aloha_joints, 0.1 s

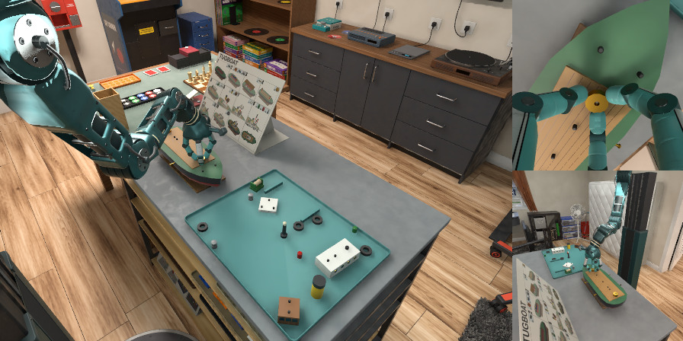R joints -38 22 77 -25 -68 -139, 487 258 935, -1 -1 -100, -100 0 1, 22, tips 0 -21 152, 17 10 151, -16 9 151. Torso joints 828. Base. Camera 42 -527 1586, 52 58 -63, 75 -67 0
[-0.655, 0.392, 1.336, -0.438, -1.187, -2.432, 0.15, 0.000, -0.021, 0.152, 0.017, 0.010, 0.151, -0.016, 0.009, 0.151, 0.828, 0.000, 0.000, 0.000]

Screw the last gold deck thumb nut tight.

[-0.595, 0.354, 1.395, -0.151, -1.071, -2.905, 0.13, 0.000, -0.020, 0.151, 0.014, 0.008, 0.150, -0.015, 0.008, 0.151, 0.828, 0.000, 0.000, 0.000]
